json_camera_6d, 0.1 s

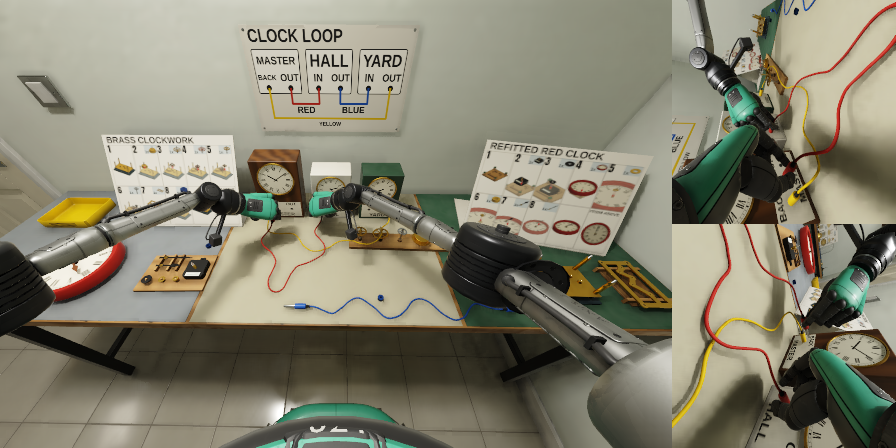R -47 -30 766, -1 15 99, -100 1 -1, 12, tips 15 29 124, 15 66 126, 6 44 72, -10 40 64, -21 39 58. L -204 -20 722, 1 14 99, -100 -1 1, 2, tips 15 -34 124, 16 -58 125, 7 -45 64, -10 -43 57, -21 -41 52. Base. Head 0 42. Camera 1390, 0 -71 -71
{"right": {"position": [-0.047, -0.030, 0.766], "rotation": [0.014, 0.988, -0.154, -1.000, 0.012, -0.012], "gripper": 0.012, "thumb": [0.015, 0.029, 0.124], "index": [0.015, 0.066, 0.126], "middle": [0.006, 0.044, 0.072], "ring": [-0.010, 0.040, 0.064], "little": [-0.021, 0.039, 0.058]}, "left": {"position": [-0.204, -0.020, 0.722], "rotation": [-0.014, 0.990, -0.142, -1.000, -0.012, 0.013], "gripper": 0.002, "thumb": [0.015, -0.034, 0.124], "index": [0.016, -0.058, 0.125], "middle": [0.007, -0.045, 0.064], "ring": [-0.010, -0.043, 0.057], "little": [-0.021, -0.041, 0.052]}, "base": [0.000, 0.000, 0.000], "head": [0.000, 0.737]}

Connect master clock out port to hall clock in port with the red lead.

{"right": {"position": [-0.048, -0.033, 0.759], "rotation": [0.013, 0.988, -0.155, -1.000, 0.012, -0.012], "gripper": 0.013, "thumb": [0.015, 0.027, 0.125], "index": [0.014, 0.066, 0.125], "middle": [0.006, 0.044, 0.074], "ring": [-0.010, 0.040, 0.066], "little": [-0.021, 0.039, 0.059]}, "left": {"position": [-0.183, -0.020, 0.728], "rotation": [-0.013, 0.990, -0.142, -1.000, -0.012, 0.012], "gripper": 0.000, "thumb": [0.016, -0.041, 0.122], "index": [0.017, -0.052, 0.123], "middle": [0.007, -0.045, 0.064], "ring": [-0.010, -0.043, 0.056], "little": [-0.022, -0.042, 0.052]}, "base": [0.000, 0.000, 0.000], "head": [0.000, 0.737]}
